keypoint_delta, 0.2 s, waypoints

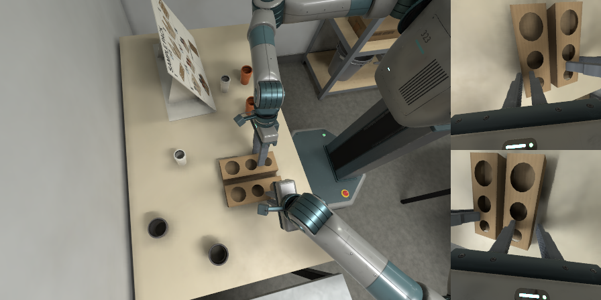R 163 740 294, 6 95 -32, -18 33 93, 50. L 195 735 146, -7 95 32, -18 -32 93, 17. Camera 779, 6 92 39, 100 -6 0

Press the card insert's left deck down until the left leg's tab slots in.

R500501499501501498499502507 L498502508501500501501500501
